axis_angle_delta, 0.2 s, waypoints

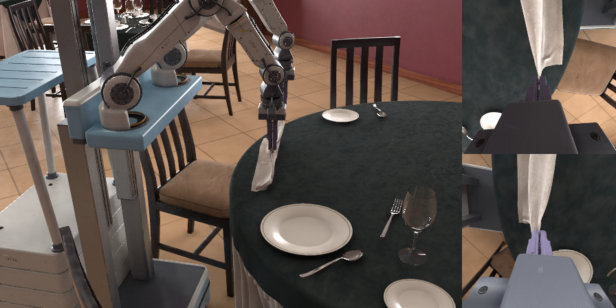R 658 38 159, -1 7 -100, 100 7 0, 2. L 632 416 160, 0 0 -100, -100 -6 0, 2. Camera 914 -1396 839, -24 87 -44, 97 25 -4

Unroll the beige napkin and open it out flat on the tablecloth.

right position: 4.2 0.2 -3.9; rotation: 0.98 -0.20 0.00 1.8; gripper: 0.0
left position: 4.3 0.3 -3.9; rotation: 0.34 -0.94 0.09 0.3; gripper: 0.0
